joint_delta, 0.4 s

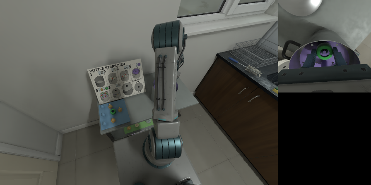R joints 14 38 -27 105 25 44 0, 478 -282 153, 0 1 -100, -81 -58 -1, 44. Torso joints 557. Base. Head -18 52. Camera -5 127 781, 58 -19 -79, -31 -95 0

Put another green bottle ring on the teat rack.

R507513508501508485493487 B500500500 E500500
